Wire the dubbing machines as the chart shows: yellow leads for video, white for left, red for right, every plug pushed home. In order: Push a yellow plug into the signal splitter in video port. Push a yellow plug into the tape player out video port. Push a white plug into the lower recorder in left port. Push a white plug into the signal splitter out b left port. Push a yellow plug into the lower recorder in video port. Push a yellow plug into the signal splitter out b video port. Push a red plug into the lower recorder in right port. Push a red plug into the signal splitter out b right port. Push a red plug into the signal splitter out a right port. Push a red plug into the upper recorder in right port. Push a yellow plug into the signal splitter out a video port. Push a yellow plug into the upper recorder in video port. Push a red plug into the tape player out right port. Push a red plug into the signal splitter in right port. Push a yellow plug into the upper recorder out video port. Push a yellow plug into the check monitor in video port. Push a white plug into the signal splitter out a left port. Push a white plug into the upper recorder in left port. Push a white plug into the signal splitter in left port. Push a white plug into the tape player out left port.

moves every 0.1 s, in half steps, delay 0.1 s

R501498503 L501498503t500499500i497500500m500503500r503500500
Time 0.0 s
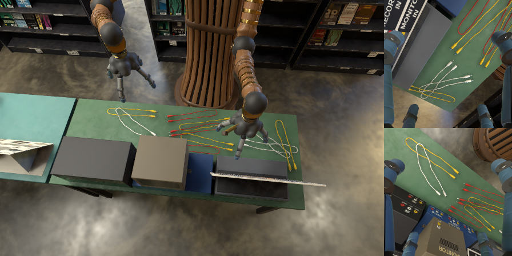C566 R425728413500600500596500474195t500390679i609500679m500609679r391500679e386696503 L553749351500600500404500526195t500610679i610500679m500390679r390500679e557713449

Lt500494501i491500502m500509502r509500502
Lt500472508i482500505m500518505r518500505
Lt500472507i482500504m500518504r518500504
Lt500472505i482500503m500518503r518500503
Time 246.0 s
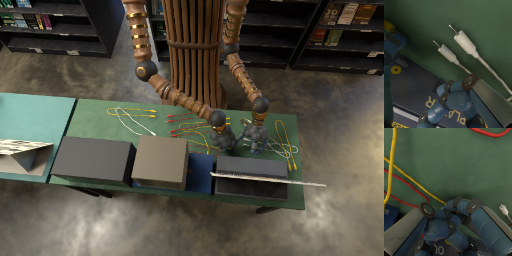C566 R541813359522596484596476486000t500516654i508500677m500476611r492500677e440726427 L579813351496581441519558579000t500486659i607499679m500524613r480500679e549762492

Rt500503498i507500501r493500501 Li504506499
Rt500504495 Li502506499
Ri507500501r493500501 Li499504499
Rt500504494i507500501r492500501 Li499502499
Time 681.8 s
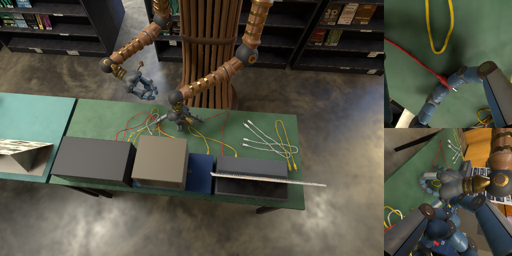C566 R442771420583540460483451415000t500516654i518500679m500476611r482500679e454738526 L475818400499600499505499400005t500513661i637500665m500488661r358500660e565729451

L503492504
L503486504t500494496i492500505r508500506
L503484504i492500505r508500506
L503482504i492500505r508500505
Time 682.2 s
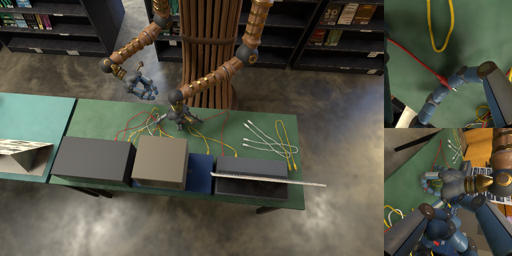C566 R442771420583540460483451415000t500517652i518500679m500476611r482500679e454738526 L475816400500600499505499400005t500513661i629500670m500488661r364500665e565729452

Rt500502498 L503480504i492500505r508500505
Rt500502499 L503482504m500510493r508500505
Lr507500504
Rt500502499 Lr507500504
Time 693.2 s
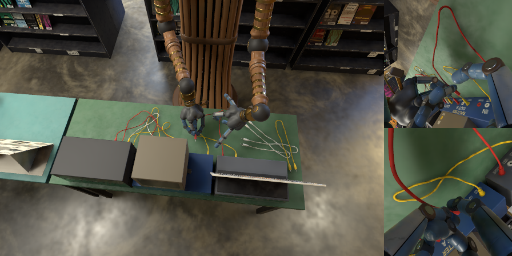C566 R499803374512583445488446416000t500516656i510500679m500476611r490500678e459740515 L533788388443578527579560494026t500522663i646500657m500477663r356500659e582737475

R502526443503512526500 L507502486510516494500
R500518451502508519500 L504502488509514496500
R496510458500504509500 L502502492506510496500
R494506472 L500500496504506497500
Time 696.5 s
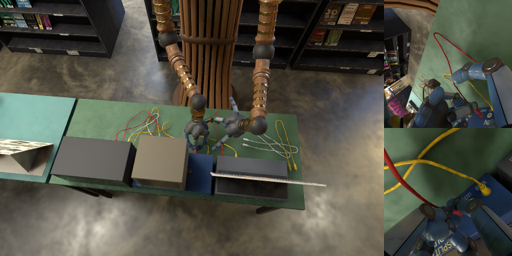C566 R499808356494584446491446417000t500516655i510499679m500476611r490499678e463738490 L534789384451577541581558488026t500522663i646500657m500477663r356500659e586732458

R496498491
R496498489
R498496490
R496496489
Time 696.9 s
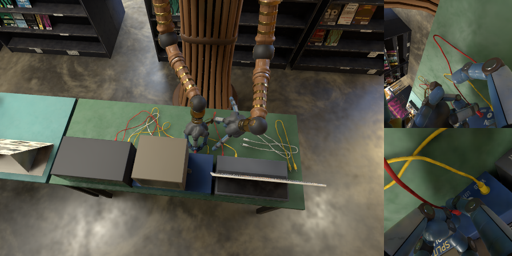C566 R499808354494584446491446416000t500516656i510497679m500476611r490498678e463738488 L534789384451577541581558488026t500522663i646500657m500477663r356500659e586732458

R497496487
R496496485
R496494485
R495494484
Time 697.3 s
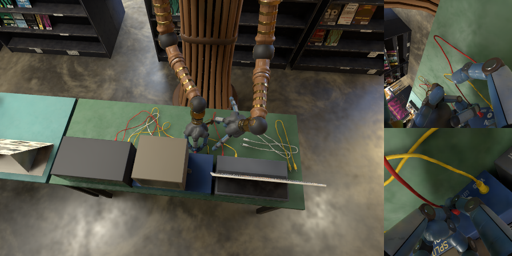C566 R499808353494584447491446416000t500515656i510495678m500476611r491495678e463737486 L534789384451577541581558488026t500522663i646500657m500477663r356500659e586732458

R496494485t500504495i495506497r505506498
R497494487i491511494r508511495
Ri487511492r512512493
Ri484511490r516511490
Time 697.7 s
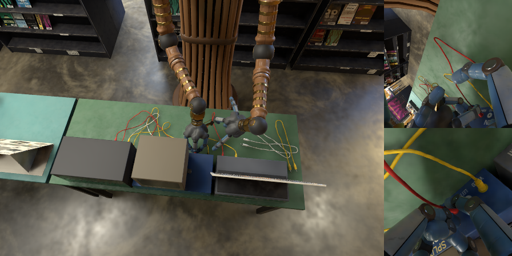C566 R499808352494584447491446416000t500517654i511494678m500476611r490495678e463737485 L534789384451577541581558488026t500522663i646500657m500477663r356500659e586732458

Rt500502498i485511490r516511490
Ri485511490r516511490
Rt500502499
R496492489
R497494496
R498496504
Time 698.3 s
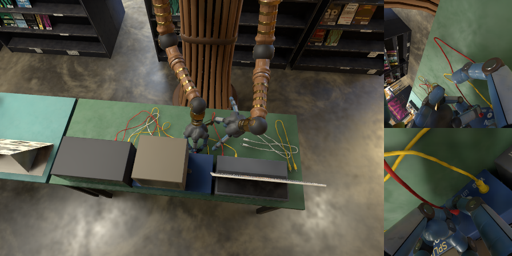C566 R499808352494585447491447416000t500516655i510497678m500476611r490497678e463737485 L534789384451577541581558488026t500522663i646500657m500477663r356500659e586732458

R500498509
R501498512
R501498512
R501496512
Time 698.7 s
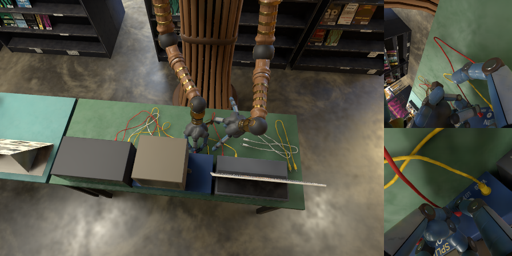C566 R499809354494584446491446416000t500516655i510504678m500476611r490505678e463738488 L534789384451577541581558488026t500522663i646500657m500477663r356500659e586732458

R502496510
hold
hold
Rt500503497i507500501r493500501
hold
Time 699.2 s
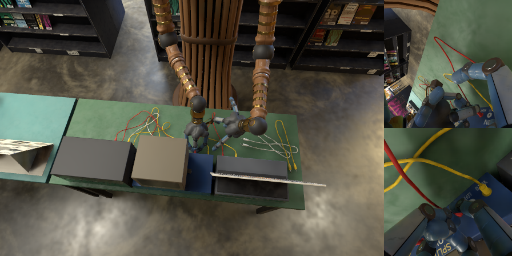C566 R499809355494584446491446417000t500517654i510507677m500476611r490507678e463738489 L534789384451577541581558488026t500522663i646500657m500477663r356500659e586732458

Rt500502498i507500501r493500501
Rt500502499i507499500r493499501
Ri502496500r497496500
Rt500502500i500495501r500495500
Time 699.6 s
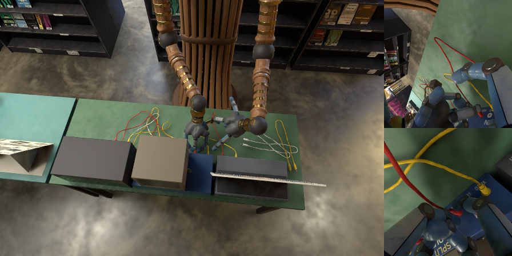C566 R499809355494584446491446417000t500516655i518506678m500476611r483507679e463738489 L534789384451577541581558488026t500522663i646500657m500477663r356500659e586732458

Rt500502498i498496501r501495500
Rt500504494
Rt500504494i499498500r501498500
Rt500504495
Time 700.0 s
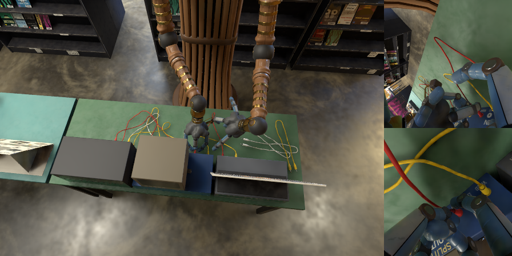C566 R499809355494584446491446417000t500516655i518501679m500476611r482501679e463738489 L534789384451577541581558488026t500522663i646500657m500477663r356500659e586732458

Rt500503496
Rt500503497
R500496504 L501498503498500499500
R502478519502496501500 L507498508491498496500
R504460536502488501500t500502498 L514496516484494492500
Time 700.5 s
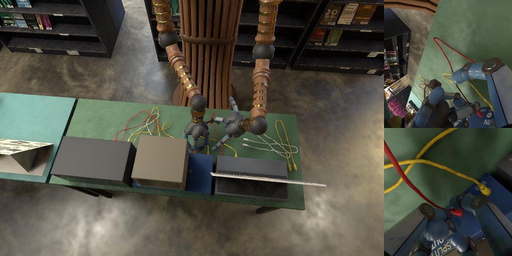C566 R499808356494584446491446416000t500517652i518500679m500476611r483500679e463738489 L535789384452578540581557488026t500522663i646500657m500477663r356500659e586732458

R512454548504478502500t500502499 L525492521479492489500
R521460557504470504500 L532490521475490487500
R526466560504466504500t500502500 L540490518474490485500
R529472559506466505500 L547492514475490483500
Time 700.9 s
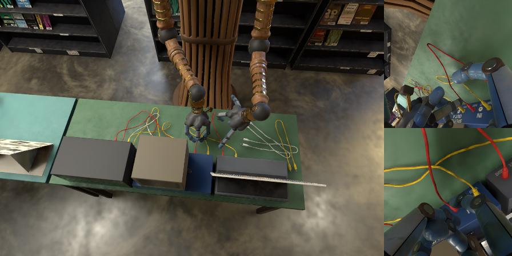C566 R503799367502585448508448415000t500517654i518500679m500476611r483500679e461739499 L541788387456587523587548485026t500522663i646500657m500477663r356500659e583737473

R528480552506466505500t500502500 L556490513474490485500
R527490545506464505500t500502498 L568488512472490484500
R524494537507464504500t500504495 L580484509475490483500
R524498532507464504500 L591480505477490484500
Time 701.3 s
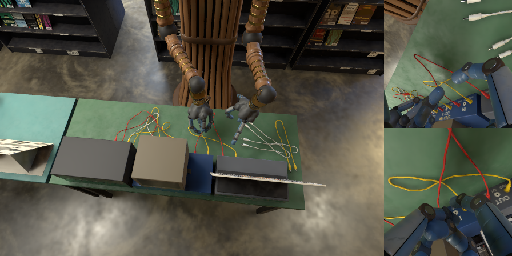C566 R510796378512588454533453418000t500515656i518500679m500476611r483500679e461740506 L555786389466594501593534483026t500522663i646500657m500477663r356500659e576739489

R521498529506464505500t500504495 L593480502478492487500
R520498528506466505500t500503496 L591482501479492487500
R518500527507466504500 L583484499483494489500
R519500525507464504500 L573486496487494491500e490500506
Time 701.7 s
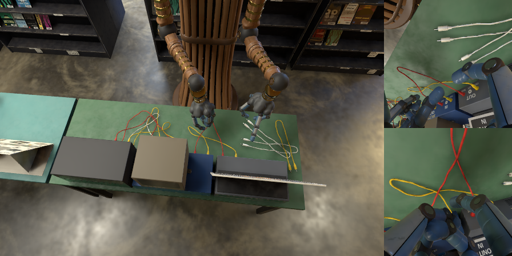C566 R515796385519590462555458428000t500517652i518500679m500476611r483500679e460740507 L576782389475595484596523485026t500522663i646500657m500477663r356500659e572740498

R518498522506464505500 L560490496490496493500
R517500520506466505500t500502498 L546490498492496494500
R520500519507466504500t500502499 L522492500
R520500519507466504500
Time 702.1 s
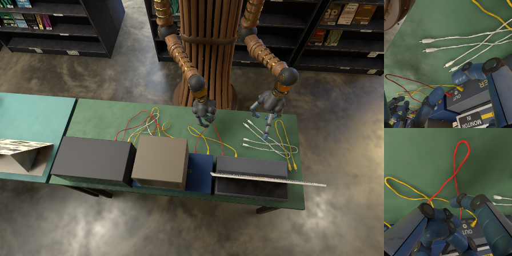C566 R519796390525593472574463444000t500517652i518500679m500476611r483500679e461740505 L588780388480595476597518486026t500522663i646500657m500477663r356500659e570740500

R519500516506464505500t500502500 L499500502
R518502513506464505500t500502500
R517502511507466504500t500502500 L499498502498500499500
R516502508507466504500t500503498
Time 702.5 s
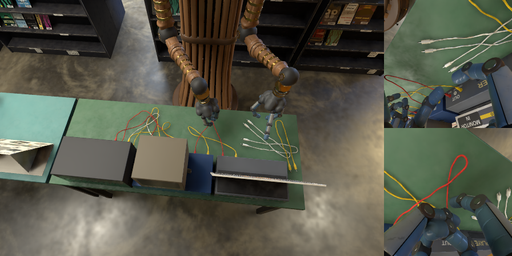C566 R524797393527595484588469465000t500516656i518500679m500476611r483500679e462739500 L588780388480595476598517486026t500522663i646500657m500477663r356500659e570740500

R515504505506468505500t500504495
R513504502506470505500
R509504500505476503500t500504494
R504502500504484502500
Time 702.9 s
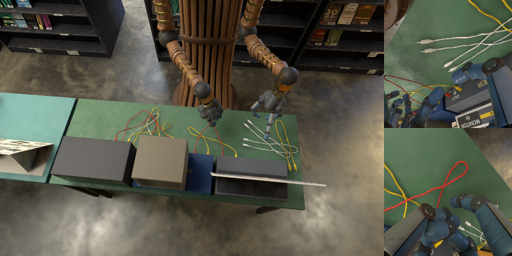C566 R527798394526596495595473486000t500517654i518500679m500476611r483500679e463738492 L589780388480595476598517486026t500522663i646500657m500477663r356500659e570740500

R502500501502492501500
hold
Rt500502498
Rt500502499
hold
Rt500502499
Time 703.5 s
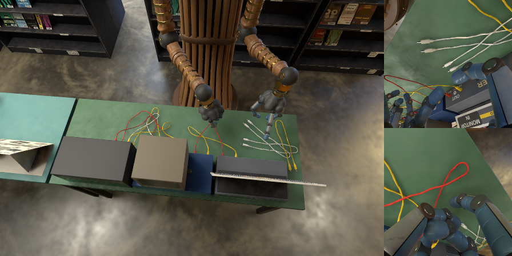C566 R528798394526597497596474490000t500517653i518500679m500476611r483500679e464738489 L588780388480595476598517486026t500522663i646500657m500477663r356500659e570740500

Rt500502499 B500502500
Rt500502500 B499508500
Rt500502500 B497516500
Rt500503498 B495524500
Rt500504495 B494532500
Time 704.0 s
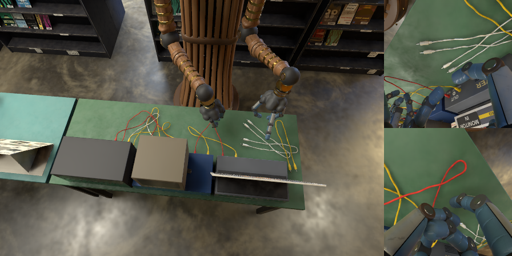C566 R530798394526596497596473490000t500515656i518500679m500476611r483500679e467738490 L591780388481595476598516486026t500522663i646500657m500477663r356500659e574740501

B493540500
Rt500504494 B492546500
B491550500
B490554500
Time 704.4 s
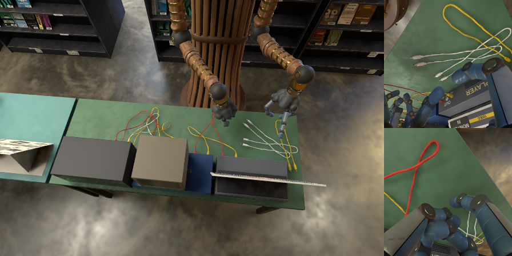C566 R548798396526596497596474490000t500517653i518500679m500476611r483500679e484738491 L609780389480595476598517486026t500522663i646500657m500477663r356500659e591740502

B490558501
Rt500502498 B490560501
Rt500502499 B489560500
B489560500
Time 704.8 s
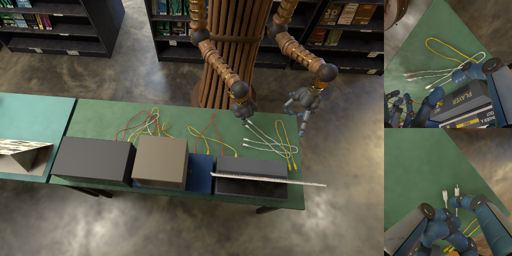C566 R574798398526597497596474491000t500517652i518500679m500476611r483500679e510738493 L635780391480595476598517486026t500522663i646500657m500477663r356500659e616740504

Rt500502499 B489559500
Rt500502499 B490556500
Rt500502500 B491552500
Rt500502500 B492548501
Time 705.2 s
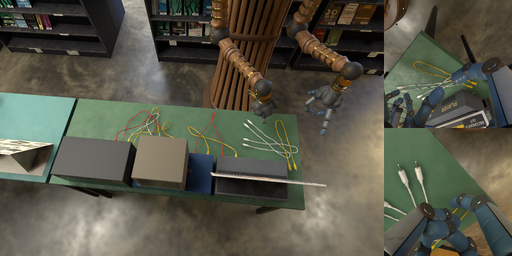C566 R601798400526597497596474490000t500517654i518500679m500475611r483500679e536738495 L661780394480595476598517486026t500522663i646500657m500477663r356500659e642740506

B492542500
Rt500504495 B493535500
B495528500
Rt500504494 B497520500
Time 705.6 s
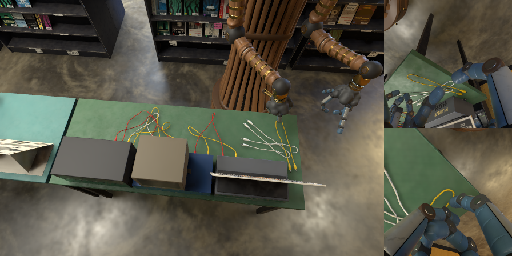C566 R620798402526597497596474490000t500515656i518500679m500476611r483500679e555738497 L681780395480595476598517486026t500522663i646500657m500477663r356500659e662740508

B498512500
hold
hold
hold
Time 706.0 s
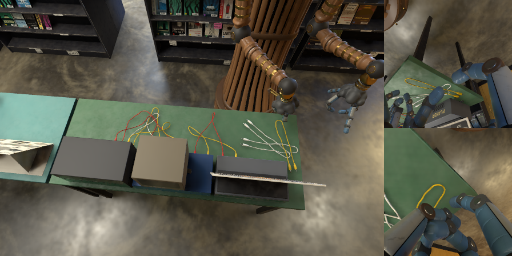C566 R626798402526597497596474491000t500517652i518500679m500476611r483500679e561738497 L687780396480595476598517487026t500522663i646500657m500477663r356500659e668740508

Rt500502498
Rt500502499
hold
Rt500502500
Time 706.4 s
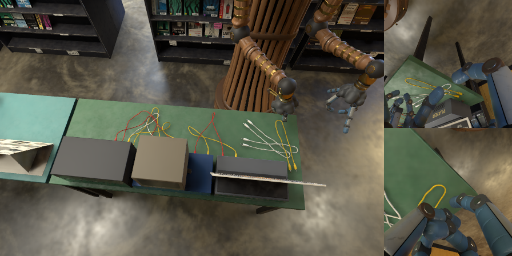C566 R625798402526597497596474491000t500517653i518500679m500476611r483500679e561738497 L686780396480595476598517487026t500522663i646500657m500477663r356500659e668740508

Rt500502500
Rt500502500
Rt500503498
R496508503t500504495
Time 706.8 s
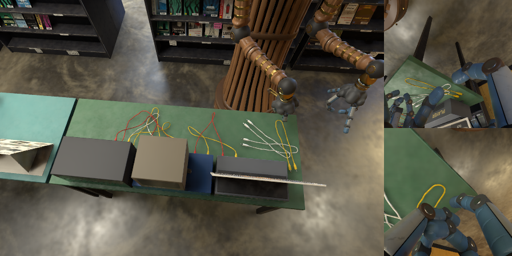C566 R626798402526597497596474491000t500515656i518500679m500476611r483500679e561738497 L686780396480595476598517487026t500522663i646500657m500477663r356500659e668740508

R493534505503500499500
R490556506t500504494
R494560504505500498500
R496552503507500499500
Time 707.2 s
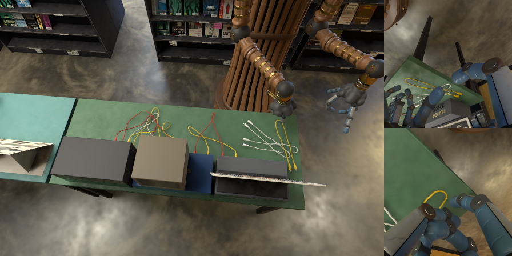C566 R625806403526597499596474490000t500517653i518500679m500476611r483500679e561738497 L686780396480595476598517487026t500522663i646500657m500477663r356500659e668740508

R496536503
R498520508t500502498
R500508522t500502499
R503504535r498499502
